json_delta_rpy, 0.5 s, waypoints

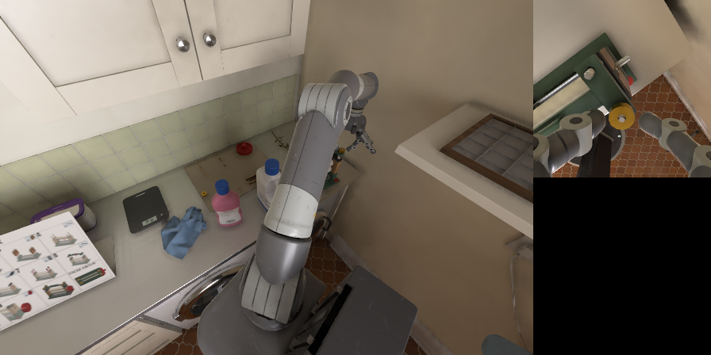R 210 -677 230, -2 -2 -100, -82 -57 3, 33, tips 0 -29 176, 30 122 160, 0 27 179, -30 122 159. Base. Head -49 49. Camera -9 98 860, 43 -49 -76, -75 -66 0

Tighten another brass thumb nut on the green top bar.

{"arm": {"position": {"x": -0.4, "y": -0.7, "z": 0.2}, "rotation": {"roll": 0.0, "pitch": 0.1, "yaw": 59.8}, "thumb": {"thumb_x": 0.0, "thumb_y": -0.1, "thumb_z": -0.1}, "index": {"index_x": 0.0, "index_y": 4.1, "index_z": -4.1}, "middle": {"middle_x": 0.0, "middle_y": 0.1, "middle_z": -0.1}, "ring": {"ring_x": 0.0, "ring_y": 3.4, "ring_z": -2.6}}, "head": {"pan": 0.1, "tilt": 0.0}}
